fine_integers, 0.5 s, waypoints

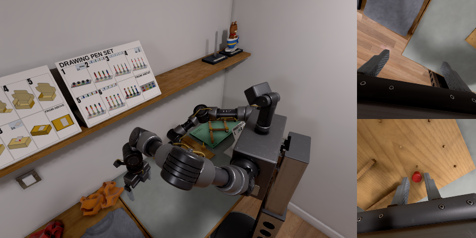R 554 -16 40, 0 -1 -100, -73 69 0, 32. L 447 449 430, 0 0 -100, 0 -100 0, 110. Base. Camera 7 826 1201, 42 -69 -59, -87 -49 -4
55404,-1598,3958,12383,-28822,106,3184,44690,44858,43007,31413,3,-4,11000,0,0,0

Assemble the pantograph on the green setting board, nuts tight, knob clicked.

55410,-1567,2809,12259,-28882,-33,3184,44688,44840,43007,31416,6,-2,11000,-4,0,1
